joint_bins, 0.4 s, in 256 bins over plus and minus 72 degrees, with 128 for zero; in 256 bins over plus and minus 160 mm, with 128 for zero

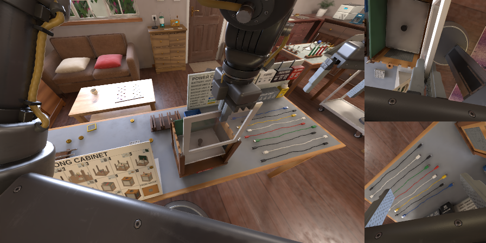R joints 142 33 -132 89 -84 42 132, 520 -361 1232, 0 0 -100, 0 100 0, 110. L joints 137 -5 -100 103 -63 42 -39, 380 -49 1197, 0 0 -100, -89 -46 0, 6. Torso joints 763. Base. Head 12 50. Camera 125 15 1454, 63 13 -77, 21 -98 0

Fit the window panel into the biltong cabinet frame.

128 128 128 128 128 128 128 255 125 127 127 131 130 124 131 1 128 128 128 128 128 128
